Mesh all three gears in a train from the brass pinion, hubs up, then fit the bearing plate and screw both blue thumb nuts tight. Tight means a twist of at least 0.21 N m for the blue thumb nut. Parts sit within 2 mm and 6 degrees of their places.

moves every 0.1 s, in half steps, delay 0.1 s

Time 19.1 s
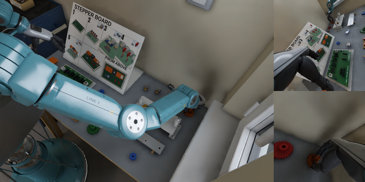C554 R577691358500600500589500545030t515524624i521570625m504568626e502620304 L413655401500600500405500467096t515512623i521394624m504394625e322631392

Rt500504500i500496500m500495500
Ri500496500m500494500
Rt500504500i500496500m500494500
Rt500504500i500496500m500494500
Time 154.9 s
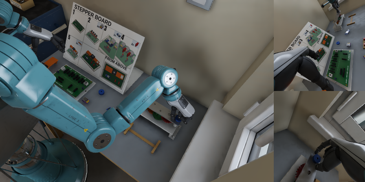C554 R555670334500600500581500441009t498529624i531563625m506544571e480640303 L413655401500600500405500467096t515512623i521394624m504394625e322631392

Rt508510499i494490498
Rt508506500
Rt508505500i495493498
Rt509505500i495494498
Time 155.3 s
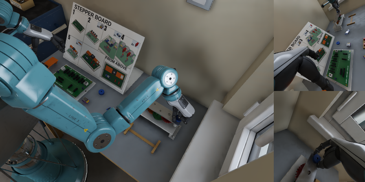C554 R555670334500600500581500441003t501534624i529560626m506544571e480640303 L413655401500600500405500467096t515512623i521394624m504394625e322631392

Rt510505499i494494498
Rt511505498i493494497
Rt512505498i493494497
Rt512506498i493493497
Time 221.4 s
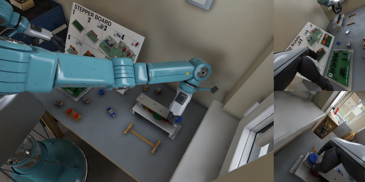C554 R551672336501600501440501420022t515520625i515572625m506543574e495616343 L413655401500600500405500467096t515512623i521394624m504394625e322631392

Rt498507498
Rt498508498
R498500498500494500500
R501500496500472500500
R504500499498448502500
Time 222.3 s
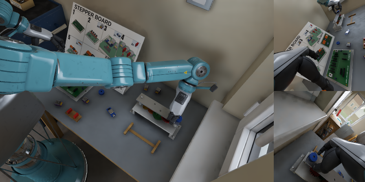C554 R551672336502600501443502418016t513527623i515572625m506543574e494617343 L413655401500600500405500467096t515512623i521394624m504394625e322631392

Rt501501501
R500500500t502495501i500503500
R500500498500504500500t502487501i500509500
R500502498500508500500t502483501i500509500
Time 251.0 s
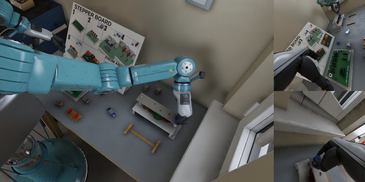C554 R556671335501600499506499400011t517529624i516564624m506545563e482626345 L413655401500600500405500467096t515512623i521394624m504394625e322631392

R490500501500512502500
hold
hold
hold
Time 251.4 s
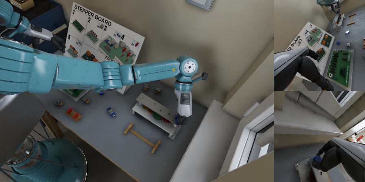C554 R556671335501600499499499400011t516529624i517564624m506545563e484625345 L414655401500600500405500467096t515512623i521394624m504394625e322631392

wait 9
R490500501500504502500t502513496
R490500501500506502500t502514496i500489497
R490500501500508502500t503515496
R490500501500508502500
R490502501500508502500
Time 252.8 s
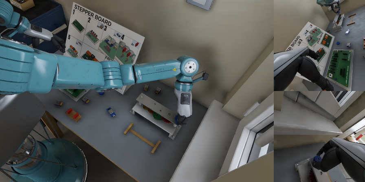C554 R556671335501600499496499400010t516529624i517564625m506545563e485624345 L414655401500600500405500467096t515512623i521394624m504394625e322631392

R490502499500508502500
R490502501502508502500
R490502501502508502500
R490502501500508502500
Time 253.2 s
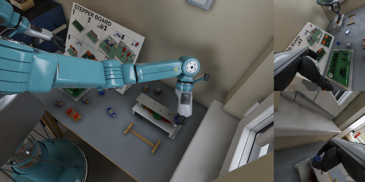C554 R556671335501600500491500400010t515529624i517563625m506545563e486623345 L413655401500600500405500467096t515512623i521394624m504394625e322631392

R490502501500508502500
R490502503500508502500
R490502503500508502500
hold
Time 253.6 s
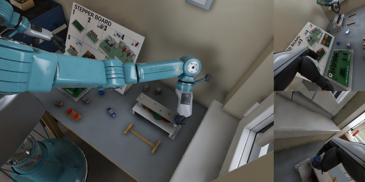C554 R556671335501600499488499401010t515529624i517563625m506545563e487622345 L413655401500600500405500467096t515512623i521394624m504394625e322631392

hold
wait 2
Rt506515495
hold
hold
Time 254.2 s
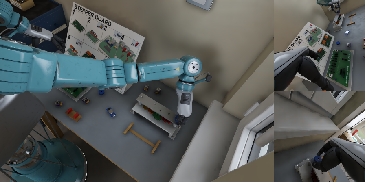C554 R556671335501600499486499401010t515529624i517563625m506545563e487622345 L413655401500600500405500467096t515512623i521394624m504394625e322631392

hold
R498498500500500500500
hold
hold
hold
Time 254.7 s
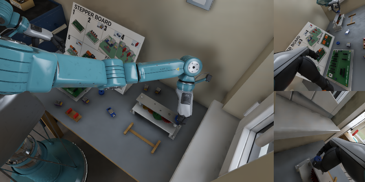C554 R557671335502600499487499401010t516529623i516563625m506545563e487622345 L413655401500600500405500467096t515512623i521394624m504394625e322631392

R498500500500500500500
hold
R498498500
hold
R500500500500500500500
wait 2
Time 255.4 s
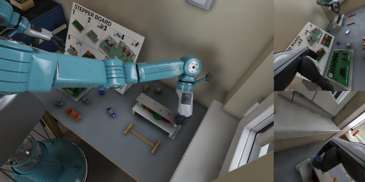C554 R557671335502600499488499401009t516530623i516563625m506545563e487622345 L413655401500600500405500467096t515512623i521394624m504394625e322631392

hold
Rt503511497i501490497
Rt501505499i500496499
Rt500499500i500501500
hold
Rt501499500i500502500
Rt501498500i500502500
Rt501496500i500505500m500500501
Rt500489500i500512500m500499505
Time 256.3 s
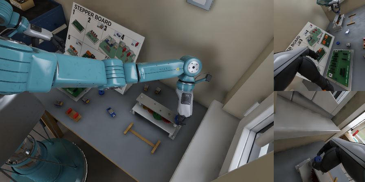C554 R557671335502600499488499401015t516526624i516567625m506545563e487622345 L413655401500600500405500467096t515512623i521394624m504394625e322631392

Rt499490501m500500506
Rm500500506
Rm500500506
Rt499499500m500499505
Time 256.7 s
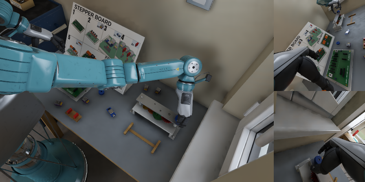C554 R557671335502600499488499401030t516516624i516578625m506544571e487622345 L413655401500600500405500467096t515512623i521394624m504394625e322631392

Rt500499500
R494496499500502502500t500499500m500500502
R488492500501504504500
R490486501502504502500i500501501
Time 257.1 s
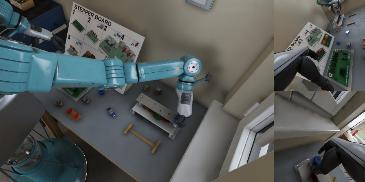C554 R556670335500600499486499401030t515515624i516578625m506544574e487622346 L413655401500600500405500467096t515512623i521394624m504394625e322631392

R494480501e494496511
R496476499
R498474500e498490516
R502482500
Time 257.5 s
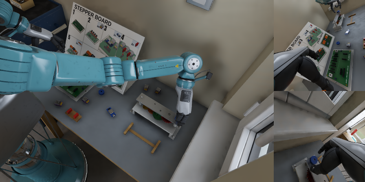C554 R555665335500600500486500401031t515515624i516579626m506544574e486621348 L413655401500600500405500467096t515512623i521394624m504394625e322631392

hold
hold
hold
R496496499500494500500
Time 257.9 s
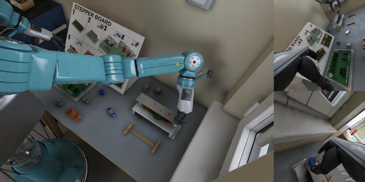C554 R555664335500600500486500401031t515515624i516579626m506544574e486620348 L413655401500600500405500467096t515512623i521394624m504394625e322631392

R494494501500486500500e480506513
R490492501500478500500
R484492502500472500500e460518514
R480490501498466500500
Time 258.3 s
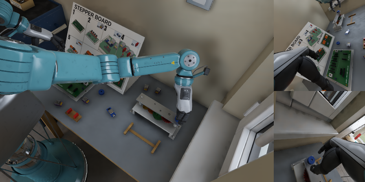C554 R553663335500600500500500400031t515515624i516579626m506544574e480623351 L413655401500600500405500467096t515512623i521394624m504394625e322631392

R477490503498464500500
R473490504500464502500
R471492504500464502500
R471494506500462500500
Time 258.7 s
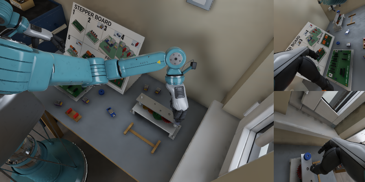C554 R547661336500600500527500404031t515515624i516579626m506544574e469629351 L413655401500600500405500467096t515512623i521394624m504394625e322631392

R471496508500464500500e452532485
R470498510500464500500
R468498510500464502500e458534472
R464500511500464502500e459536460
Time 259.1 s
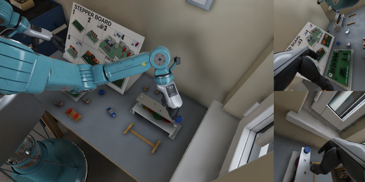C554 R542660337500600500549500413031t515515624i516579626m506544574e462634349 L413655401500600500405500467096t515512623i521394624m504394625e322631392

R460502510500464500500e461538450
R458502510500464500500e459534446
R454502510500464500500e462532444
R450504511500464502500e460528440
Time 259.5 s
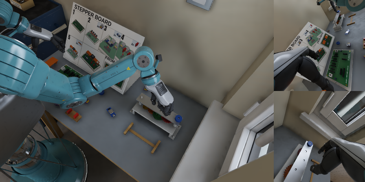C554 R532660340501600499573499432031t515515624i516579626m506544574e451643336 L413655401500600500405500467096t515512623i521394624m504394625e322631392

R448506513500462502500e463526436
R445506516502462502500e468522431
R445506520502464500500e477520424
R444504522500464500500e483514419
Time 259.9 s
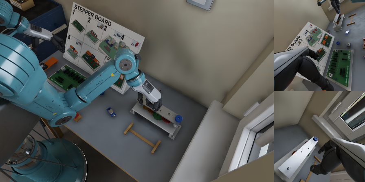C554 R520661343501600499589499454031t515515624i516579626m506544574e444648321 L413655401500600500405500467096t515512623i521394624m504394625e322631392

R442506522500464502500e492508418
R444508524502464502500e499504421
R445508529502464502500e509502424
R449510531500464502500e511498437
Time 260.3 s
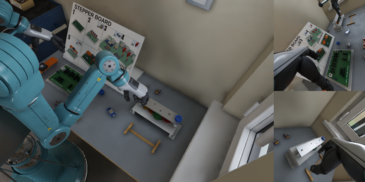C554 R508663348500600499598499480031t515515624i516579626m506544574e443649304 L413655401500600500405500467096t515512623i521394624m504394625e322631392

R451510533500464500500
R450514535502464500500e497496461
R448518539502464502500e516494456
R446522541500462502500e535492453
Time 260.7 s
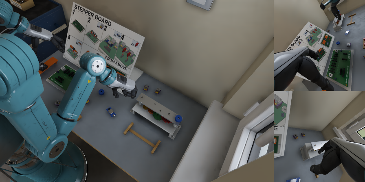C554 R497666356500600499600500506031t515515624i516579626m506544574e444648295 L413655401500600500405500467096t515512623i521394624m504394625e322631392

R446526541500462500500e545490456
R446530541502464500500e552488465
R445532543502464502500e542490478
R447532543502464502500
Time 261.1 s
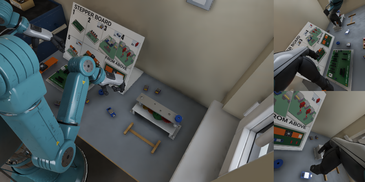C554 R485672365501600499594500533031t515515624i516579626m506544574e453646288 L413655401500600500405500467096t515512623i521394624m504394625e322631392

R452532542500464502500
R456534542500468500500
R460536543502474500500
R464536539502478500500
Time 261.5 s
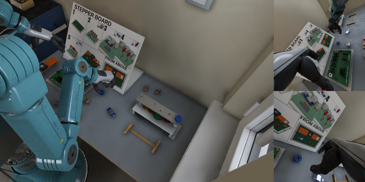C554 R475679374501600499584500554031t515515624i516579626m506544574e454647289 L413655401500600500405500467096t515512623i521394624m504394625e322631392

R471534532502482502500
R480526525500488502500
R487518518500492500500
R495510509
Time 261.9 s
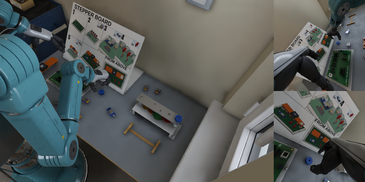C554 R470685379500600499578500562031t515515624i516579626m506544574e454647292 L413655401500600500405500467096t515512623i521394624m504394625e322631392

R498504502502498500500
hold
hold
hold
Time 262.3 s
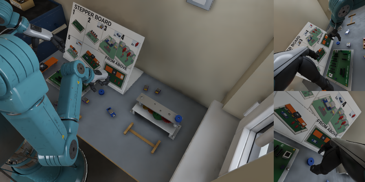C554 R470685380500600500578500563031t515515624i516579626m506544574e454647291 L413655401500600500405500467096t515512623i521394624m504394625e322631392

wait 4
R500502500500496500500i500499500e514498498
R500506500500490500500t500501500
R502512500500484500500t500505499i500495499m500500499
R502518498500480500500t500501500i500499500m499500500
